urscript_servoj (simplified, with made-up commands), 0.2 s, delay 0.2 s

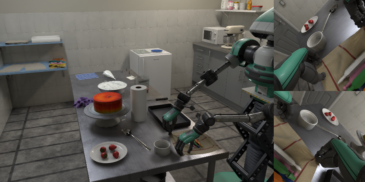R joints 54 10 -58 55 28 -53 32, 635 -42 870, 0 0 -100, 98 18 0, 0, tips 15 44 124, 22 53 126, 2 47 125, -12 47 122, -28 49 109. L joints 42 13 -30 58 26 -51 4, 644 154 855, 3 0 -100, -97 23 -3, 31, tips 14 -22 124, 21 -69 125, 4 -68 125, -13 -69 122, -27 -70 109. Torso joints 355. Base. Camera 1200 1124 1594, -28 -90 -34, -95 30 -1
right: servoj([0.9388, 0.1722, -1.0053, 0.9523, 0.4833, -0.9215, 0.5579])
right: rq_move(255)
right: set_thumb([0.015, 0.044, 0.124])
right: set_index([0.022, 0.053, 0.126])
right: set_middle([0.002, 0.047, 0.125])
right: set_ring([-0.012, 0.047, 0.122])
right: set_little([-0.028, 0.049, 0.109])
left: servoj([0.7275, 0.2355, -0.5233, 1.0081, 0.4504, -0.8958, 0.0695])
left: rq_move(171)
left: set_thumb([0.014, -0.022, 0.124])
left: set_index([0.021, -0.069, 0.125])
left: set_middle([0.004, -0.068, 0.125])
left: set_ring([-0.013, -0.069, 0.122])
left: set_little([-0.027, -0.070, 0.109])
set_torso([0.355])
set_base([0.000, 0.000, 0.0000])

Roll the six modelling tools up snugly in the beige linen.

right: servoj([0.9412, 0.1686, -1.0050, 0.9439, 0.4853, -0.9189, 0.5547])
right: set_thumb([0.019, 0.076, 0.106])
right: set_index([0.019, 0.032, 0.117])
right: set_middle([0.005, 0.038, 0.120])
left: servoj([0.7066, 0.2436, -0.5225, 1.0279, 0.4458, -0.8906, 0.0756])
left: rq_move(206)
left: set_thumb([0.015, -0.029, 0.124])
left: set_index([0.021, -0.063, 0.125])
left: set_middle([0.004, -0.059, 0.126])
left: set_ring([-0.013, -0.061, 0.122])
left: set_little([-0.028, -0.062, 0.109])
set_base([0.000, 0.000, 0.0002])
